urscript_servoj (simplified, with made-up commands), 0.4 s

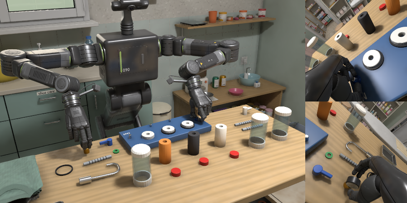R joints 120 76 -122 117 -116 53 -131, 474 -347 45, 0 0 -100, 100 3 0, 36, tips 15 21 124, 24 72 126, 6 72 125, -10 40 66, -22 40 59. L joints 93 43 -96 118 49 -77 82, 487 130 28, 0 0 -100, -100 0 0, 9, tips 18 -29 107, 18 -63 108, 6 -44 70, -10 -40 62, -21 -40 56. Torso joints 245. Camera 1400 -473 576, -85 37 -39, 41 91 -3
right: servoj([2.0888, 1.3232, -2.1368, 2.0385, -2.0200, 0.9181, -2.2908])
right: rq_move(159)
right: set_thumb([0.015, 0.021, 0.124])
right: set_index([0.024, 0.072, 0.126])
right: set_middle([0.006, 0.072, 0.125])
right: set_ring([-0.010, 0.040, 0.066])
right: set_little([-0.022, 0.040, 0.059])
left: servoj([1.6301, 0.7521, -1.6730, 2.0639, 0.8596, -1.3412, 1.4239])
left: rq_move(230)
left: set_thumb([0.018, -0.029, 0.107])
left: set_index([0.018, -0.063, 0.108])
left: set_middle([0.006, -0.044, 0.070])
left: set_ring([-0.010, -0.040, 0.062])
left: set_little([-0.021, -0.040, 0.056])
set_torso([0.245])

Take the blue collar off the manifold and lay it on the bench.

right: servoj([2.1057, 1.3263, -2.1242, 2.0396, -1.9950, 0.9391, -2.3082])
right: rq_move(158)
left: servoj([1.6340, 0.7538, -1.6701, 2.0695, 0.8646, -1.3468, 1.4240])
left: rq_move(239)
left: set_thumb([0.017, -0.031, 0.106])
left: set_index([0.019, -0.059, 0.106])
left: set_middle([0.006, -0.044, 0.067])
left: set_ring([-0.010, -0.041, 0.060])
left: set_little([-0.020, -0.041, 0.055])
